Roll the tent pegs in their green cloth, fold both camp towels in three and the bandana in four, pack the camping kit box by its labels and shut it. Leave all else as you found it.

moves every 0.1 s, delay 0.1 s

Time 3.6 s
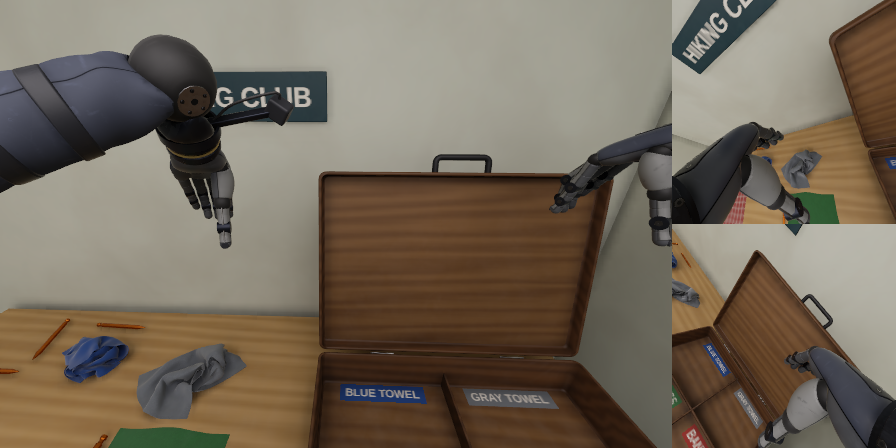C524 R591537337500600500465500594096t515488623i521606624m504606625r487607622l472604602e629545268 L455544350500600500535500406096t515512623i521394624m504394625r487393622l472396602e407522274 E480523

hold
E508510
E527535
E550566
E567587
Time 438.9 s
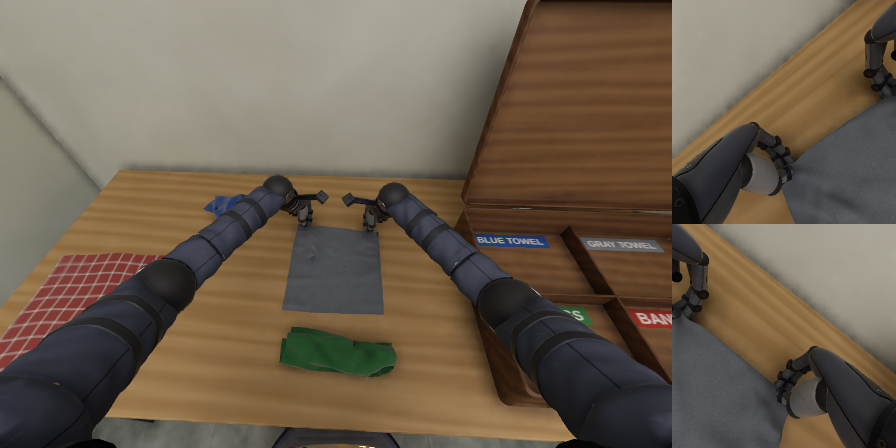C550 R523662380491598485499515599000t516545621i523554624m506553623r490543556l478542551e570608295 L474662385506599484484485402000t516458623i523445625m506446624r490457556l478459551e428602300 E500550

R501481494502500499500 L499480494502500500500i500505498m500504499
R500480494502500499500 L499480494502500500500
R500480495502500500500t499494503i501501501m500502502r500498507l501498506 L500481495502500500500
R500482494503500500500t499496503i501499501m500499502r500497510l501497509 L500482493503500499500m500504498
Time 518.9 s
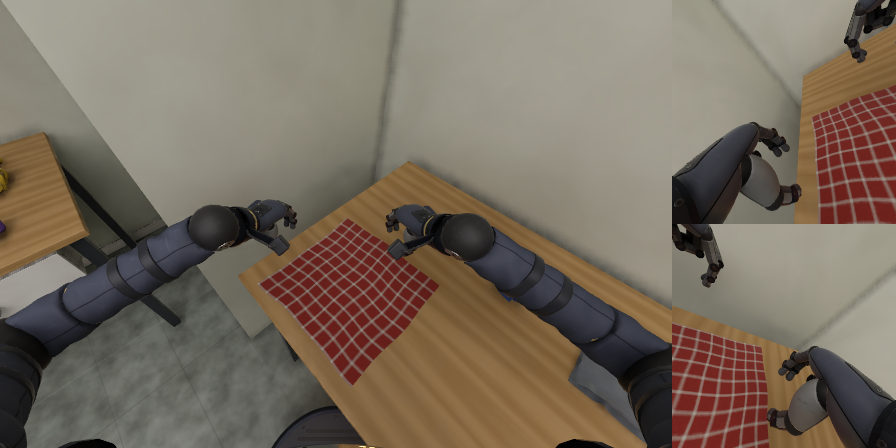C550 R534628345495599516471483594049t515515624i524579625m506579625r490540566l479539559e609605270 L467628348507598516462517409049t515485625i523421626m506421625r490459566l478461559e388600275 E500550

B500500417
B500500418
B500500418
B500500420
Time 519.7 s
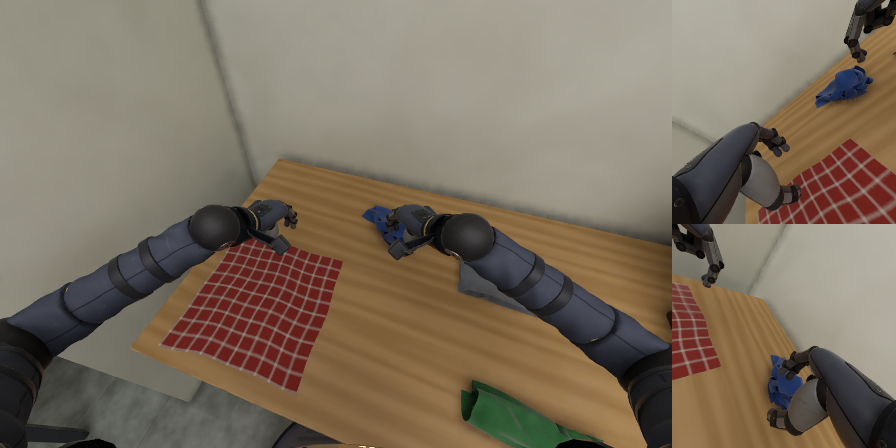C550 R534628345495599516471483594049t515515624i524579625m506579625r490540566l479539559e609605270 L467628348507598516462517409049t515485625i523421626m506421625r490459566l478461559e388600275 E500550

L499500499 B500500439
B500500445
B500500450
R499500500 L499499500 B500500456
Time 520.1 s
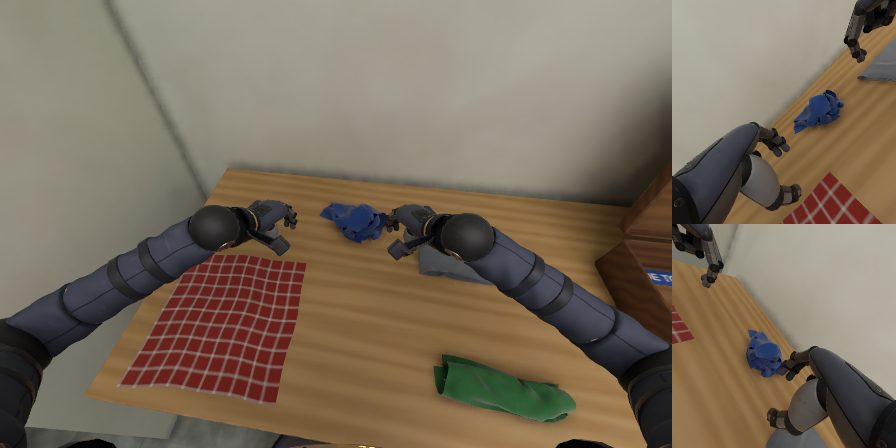C550 R534628345495599516471483594049t515515624i524579625m506579625r490540566l479539559e609605270 L467628348507598516462517409049t515485625i523421626m506421625r490459566l478461559e387600275 E500550

B500500462
L499500500 B500500468
B500500474
L499500500 B500500482
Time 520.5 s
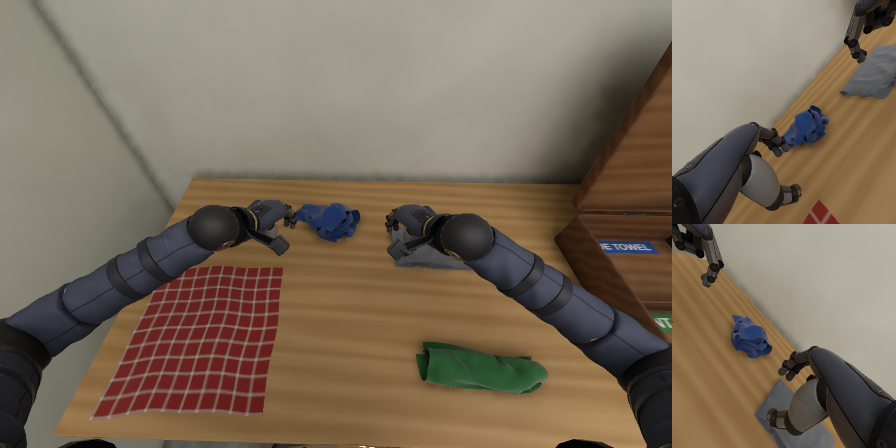C550 R534628345495599516471483594049t515515624i524579625m506579625r490540566l479539559e609605270 L467628348507598516462517409049t515485625i523421626m506421625r490459566l478461559e387600275 E500550

R499500500 B500500489
R498500500500499500500
L499500500
hold
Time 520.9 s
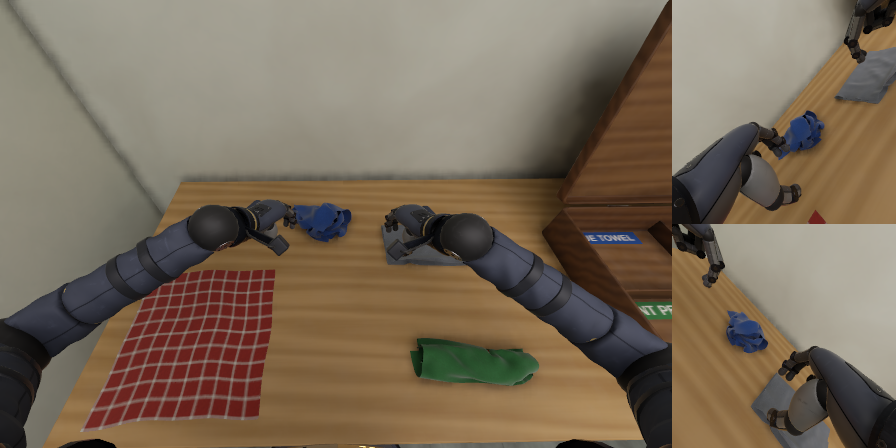C550 R534628345495599516470483594049t515515624i524579625m506579625r490540566l479539559e609605270 L467628348507598516462517409049t515485625i523421626m506421625r490459566l478461559e387600275 E500550

hold
hold
R486507509500496500500 L491507515500507500500
R472515517500491500500 L482515530500513500500
R466518521500489500500 L477518537500515500500
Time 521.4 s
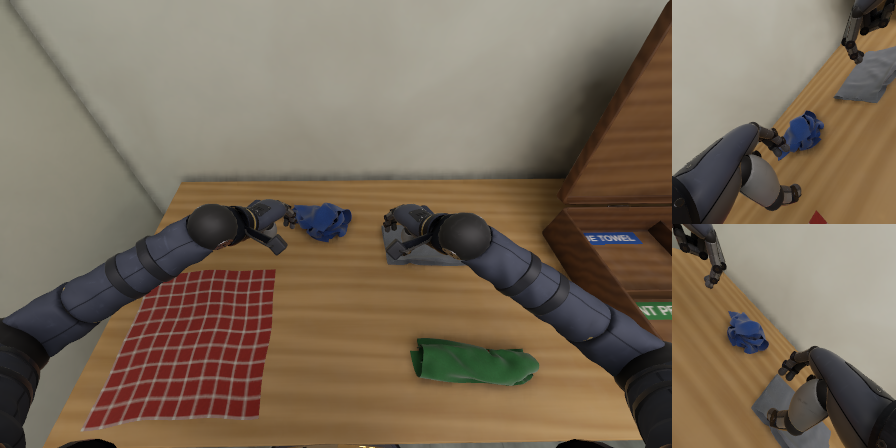C550 R529630348494598516466483592049t515515624i524579625m506579625r490540566l479539559e604607274 L464630353507599516456517412049t515485625i523421626m506421625r490459566l478461559e385597276 E500550

R466517522500489500500 L477518537500515500500
R467517521500490500500 L478516537500515500500
R468517520501490501500 L479515536501515499500
R468517520501489501500 L478515536501515499500
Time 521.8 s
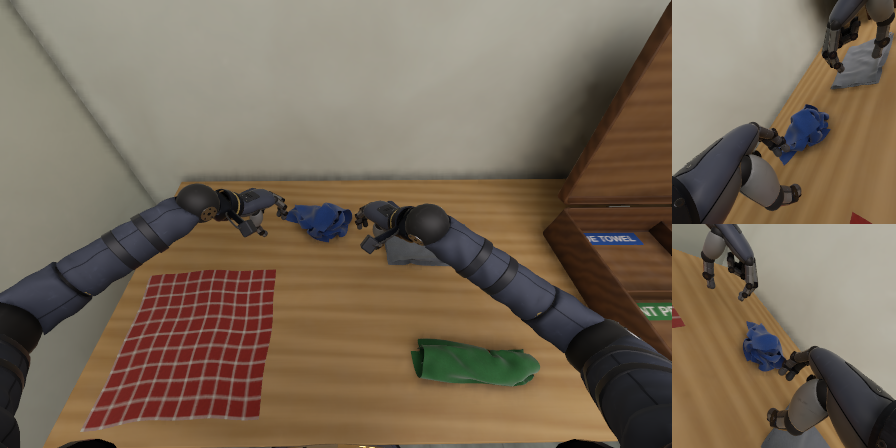C550 R515637356492599515452483586049t515515624i524579625m506579625r490540566l479539559e593609282 L455638368510599513437516424049t515485625i523421626m506421625r490459566l478461559e387592282 E500550

R471516519500490500500 L480515534501514500500
R482509512500494500500 L488509521501509500500
hold
L500499499
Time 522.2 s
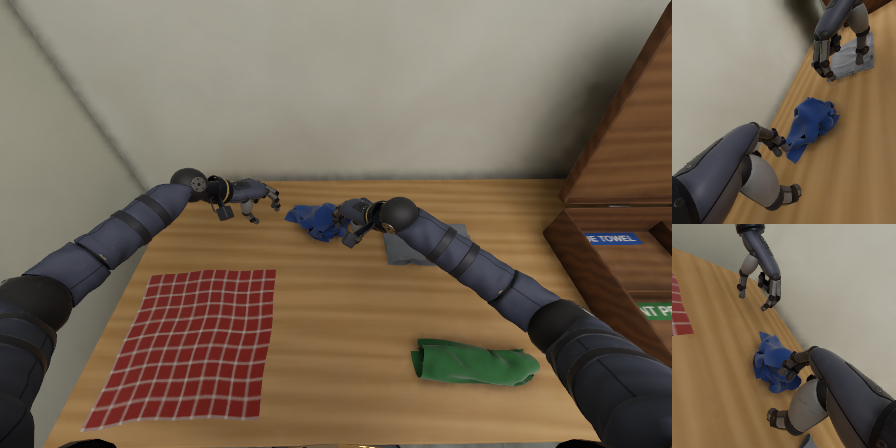C550 R505643362490599513442484580049t515515624i524579625m506579625r490540566l479539559e587609286 L448643379513598511426518435049t515485625i523421626m506421625r490459566l478461559e392592287 E500550

R501499498
R499501501501501501500t500496500i500503500m500503500 L501501501t500503500i500497500m500497500
R492505506505502503500t500489500i500510500m500510500 L504504508504496497500t500511500i500490500m500490500
R486508511509503505500t500490500 L509507514508492493500
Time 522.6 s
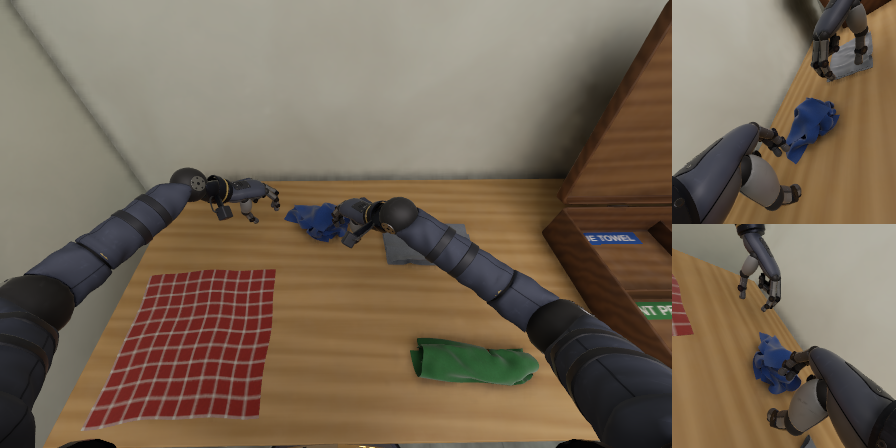C550 R504643363489598515443481580054t515513624i524581625m506581625r490540566l479539559e585610286 L449643380514598513426519435053t515487625i523419626m506419625r490459566l478461559e393593287 E500550

R484508513511504506500 L512508516510491492500
R484507513511505507500 L513508517510491492500
R485508513511505507500 L514509517510491492500
R485509513512505507500 L514509517511491492500
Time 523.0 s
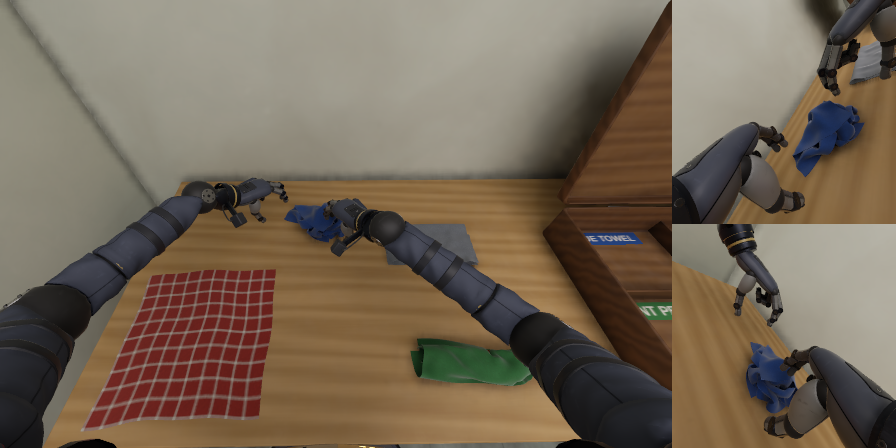C550 R497646370481593531451464579070t515504624i524589625m506589625r490540566l479539559e577617282 L454646388522593529439536430069t515496625i523411626m506411625r490459566l478461559e398600286 E500550

R484509513512505507500 L513509517511491492500
R483509513512504506500 L512508517510491492500
R483509513512504506500 L512508517510491492500
R484509512510504506500 L512509516510492493500
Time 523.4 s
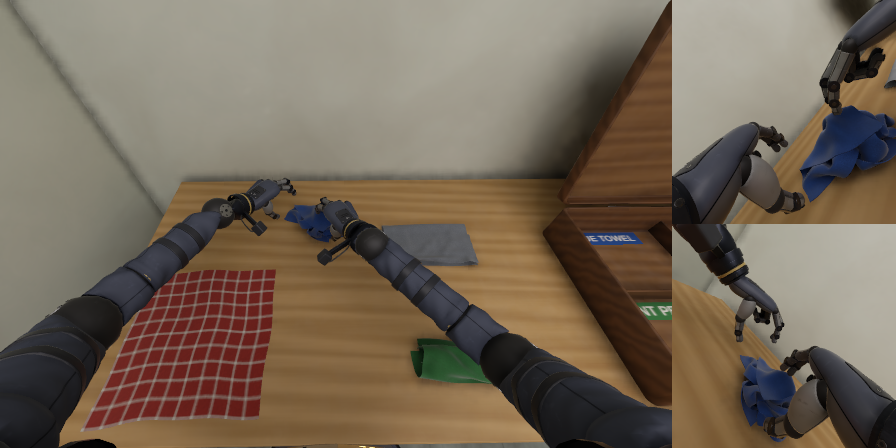C550 R490650376475584548460446574070t515504624i524589625m506589625r490540566l479539559e564625275 L460650396528584546454554430070t515496625i523411626m506411625r490459566l478461559e408608286 E500550

R490511508506503504500 L508511511506495496500
R497511504 L504512505
R499511503 L502511502501499500500
R499511503 L503511501
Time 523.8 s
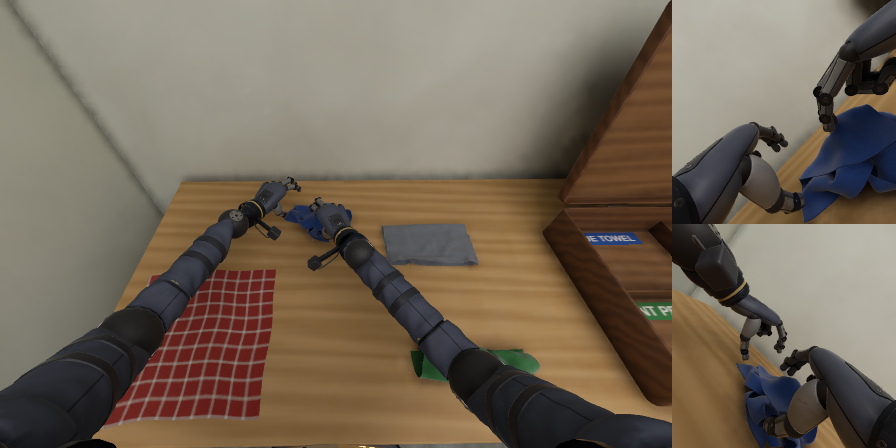C550 R486654380473579555465439571070t515504624i524589625m506589625r490540566l479539559e555627272 L463654401530579554461561431070t515496625i523411626m506411625r490459566l478461559e419615284 E500550

R499511503 L502511502
R499510502 L502511502
R499506501 L502507501
R501504500 L502503500
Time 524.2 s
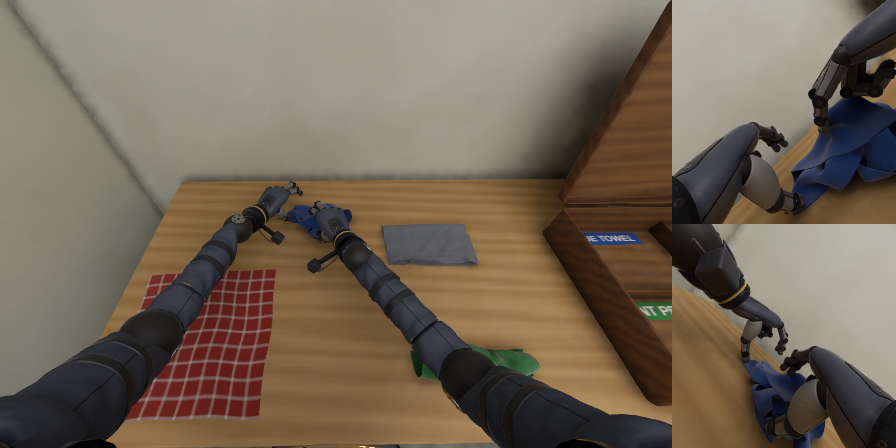C550 R485658381472579555465438571069t515505624i524589625m506589625r490540566l479539559e553627272 L464658402530579554462562431068t515495625i523411626m506411625r490459566l478461559e424616285 E500550

hold
Rt501498500
R502503501 L500502500
R504503497t501497500 L498502496t501503499
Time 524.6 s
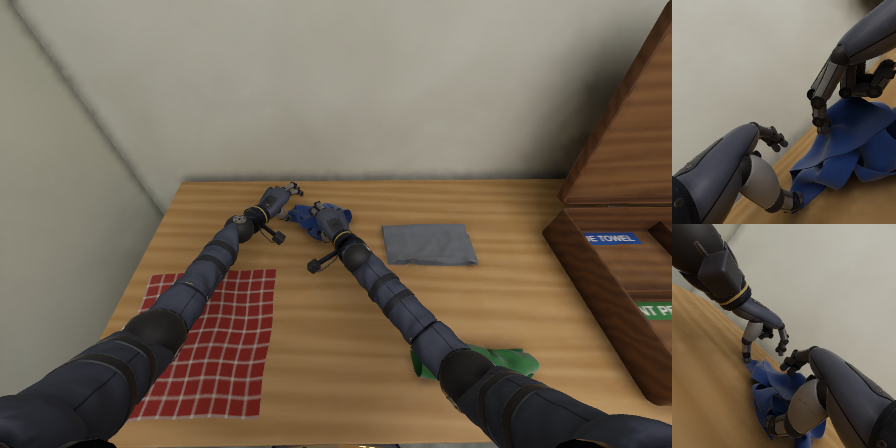C550 R485658381473579555465438571068t515506624i524589625m506589625r490540566l479539559e553627273 L464659402529579554462562431068t514494625i523411626m506411625r490459566l478461559e424616286 E500550

R507503493 L496502491
R509502491t500495500 L495502488
R509502490 L494501487t500505500
R508502490t500493500 L494501487t500506500
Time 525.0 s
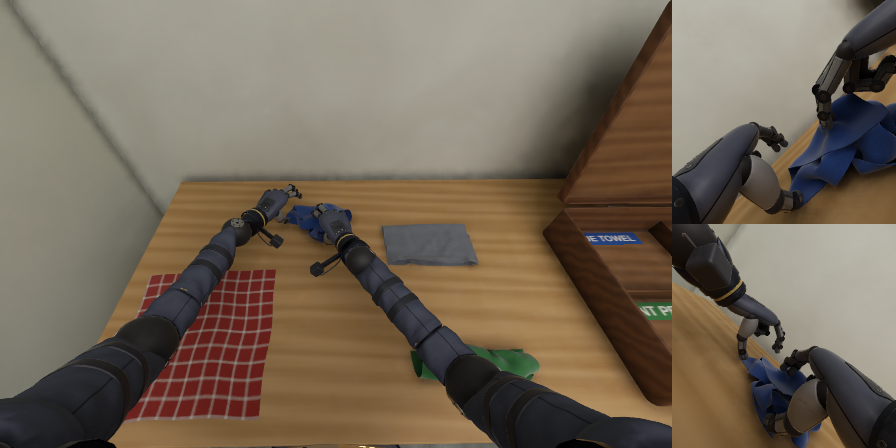C550 R488658378473579555466438571067t516507625i524589625m506589625r490540566l479539559e557628269 L463659398529579554462562431067t515493624i523411626m506411625r490459566l478461559e420618281 E500550

R508503490 L494502487
R510503491t499493499 L497502486t500506500
R512503491t499493499 L498502484e483500489
R513503491t499492499 L499502483e482499489
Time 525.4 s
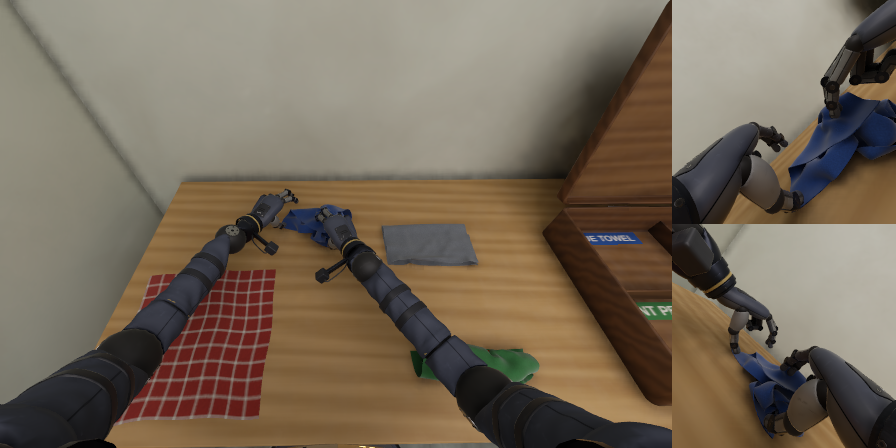C550 R492658374473579555466438571068t516507625i524589625m506589625r490540566l479539559e561629266 L461659392529579554462562431068t515494624i523411626m506411625r490459566l478461559e413618276 E500550

R513503491 L499503483t501507500e483499489
R513503492t499492499 L500503483t501507499
R513503492 L500503483t501508499
R513503491t498492499 L500502483
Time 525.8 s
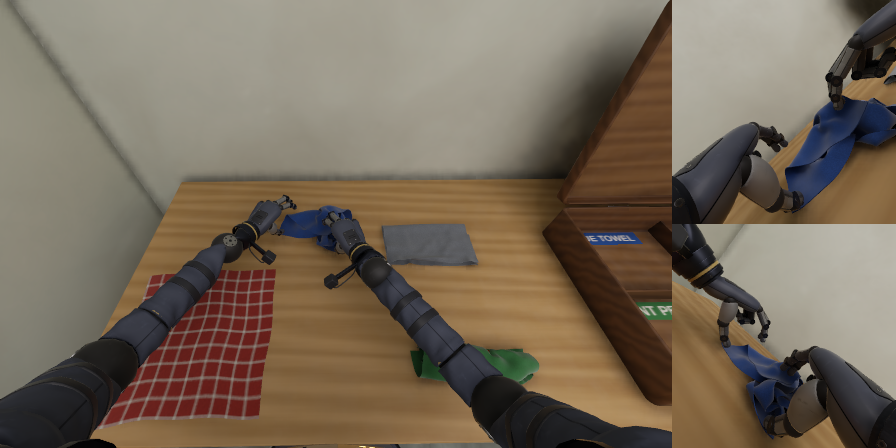C550 R497658371473579555466438571069t516505624i524589625m506589625r490540566l479539559e567630262 L460659386529579555462562431067t515494625i523411626m506411625r490459566l478461559e405617272 E500550

R512504492 L501502484t501509499e479489497
R508503495 L501502489e487492499
Le495498499
hold
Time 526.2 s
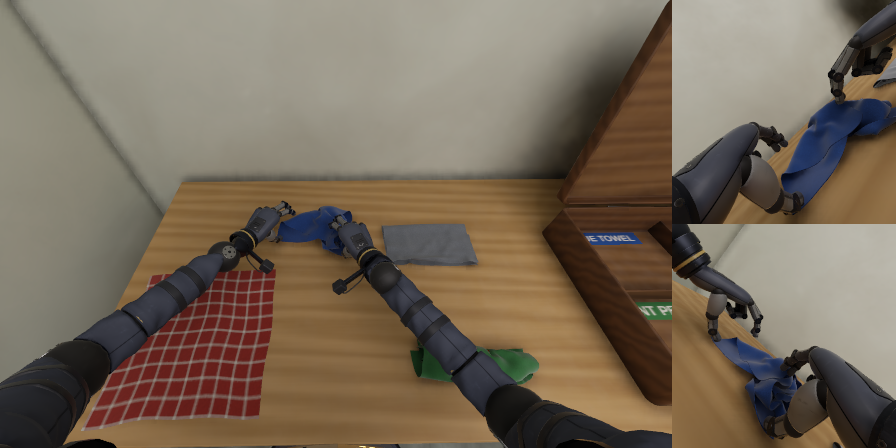C550 R501658368473579555466438571070t515504624i524589625m506589625r490540566l479539559e570630260 L460659381529578555462562431068t515495624i523411626m506411625r490459566l478461559e400613272 E500550

Lt501508500
hold
L501503498
Lt501508499
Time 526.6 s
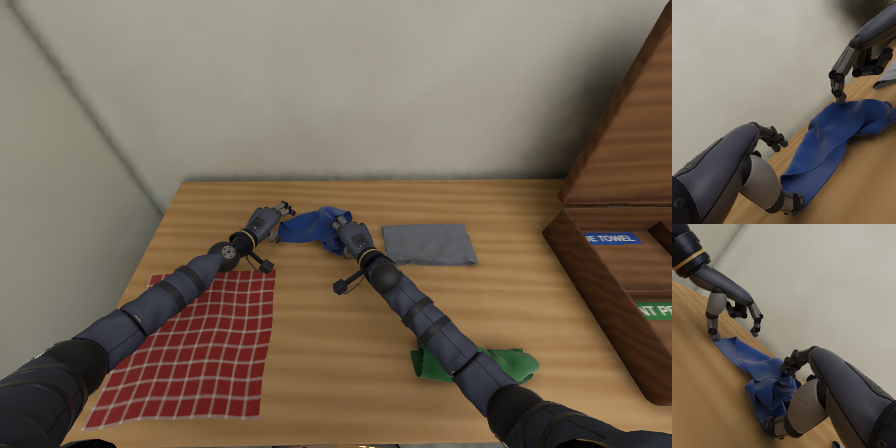C550 R500658368473579555466438571070t515504624i524589625m506589625r490540566l479539559e570630260 L460658381529578555462562431069t515495625i523411626m506411625r490459566l478461559e399613272 E500550

R502504499
R505504494 L501503496t500509499
R508504490 L501503494t500509499
R509504487 L501503493
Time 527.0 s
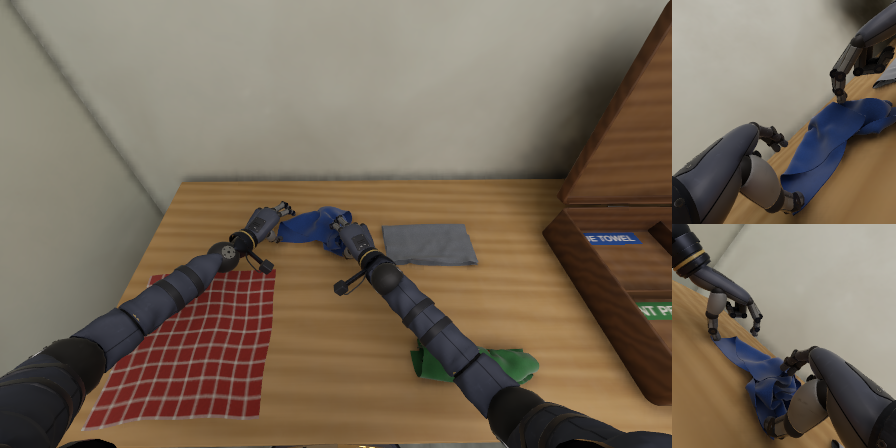C550 R502658366472579555466438571069t514505624i524589625m506589625r490540566l479539559e572631258 L460658380529578555462562431069t515495625i523411626m506411625r490459566l478461559e398612272 E500550

R509504486 L500503493t501510499
R509504487e511500489 L500503494
R509504487 L500503494
R509504487t500493499 L500504494
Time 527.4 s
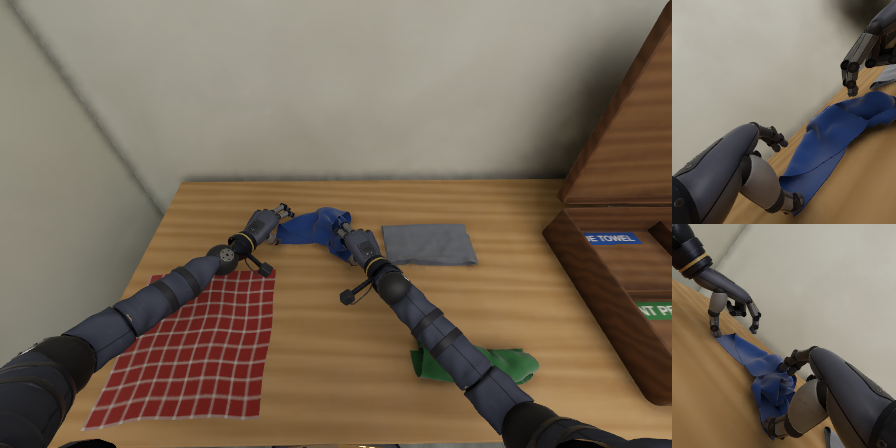C550 R505658361473579555466438571069t514505624i524589625m506589625r490540566l479539559e576631253 L459658379529578555462562431069t515495625i523411626m506411625r490459566l478461559e396610272 E500550

R509503488 L500504494t501510498
R506503493
L501503497
Rt501494500 Lt501509499
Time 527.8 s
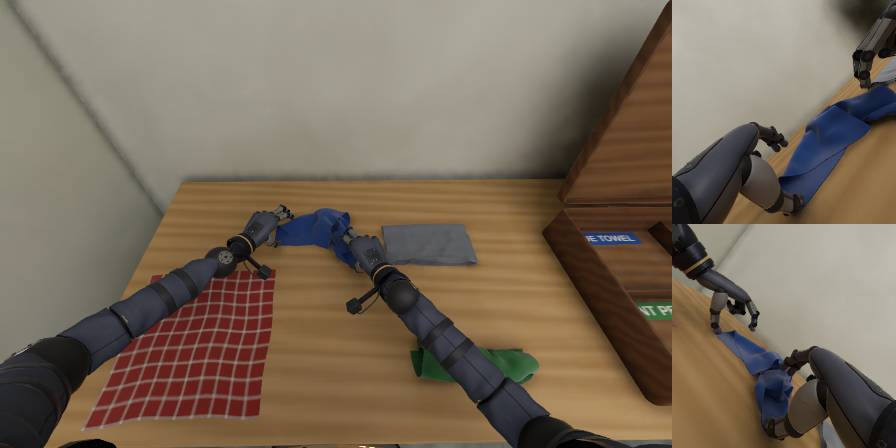C550 R508658357473579555466438571070t515504624i524589625m506589625r490540566l479539559e578631250 L459659377529579555462562431069t515496624i523411626m506411625r490459566l478461559e395610272 E500550

Rt501495500 L501503498t501508499
R500502500t501500500i500496500m500497500 Lt501506499
R500488500t500504500i500495500m500495500
R499473501i500497500m500498499 Lt501504499
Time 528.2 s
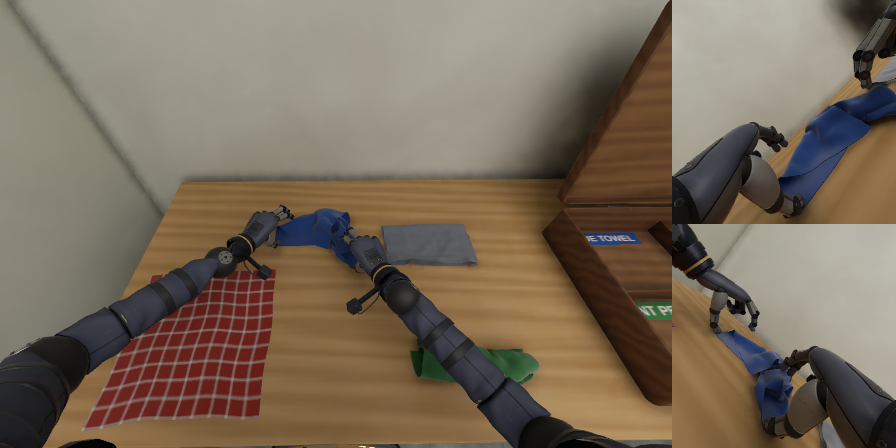C550 R508656357473579555466439571066t515505624i524586625m506586625r490540566l479539559e579630250 L459659377529579554462562431070t515496623i523411626m506411625r490459566l478461559e395609272 E500550

R488478509500503500500i500499500m500498500
R476493518499506499500t500504500i500497500m500498500
R470501522499507499500t500501500i500499500m500499500
R469502523499508499500 L501502499
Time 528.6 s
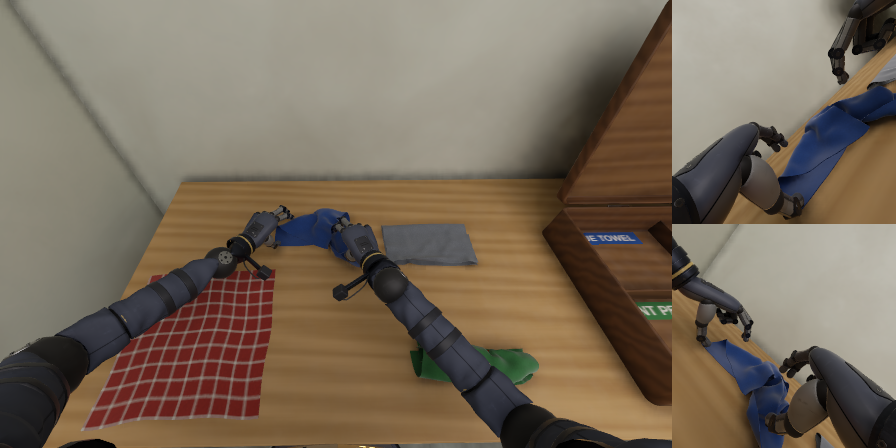C550 R500651363477580556470439574059t515510624i524583625m506584625r490540566l479539559e568632255 L459659377529579554462562431070t515496623i523411626m506411625r490459566l478461559e395609272 E500550

R469503523498508499500i500501500
R471503522499507500500e455497515 L502502498
R481506516500505500500e474496513
R492510508e490497508
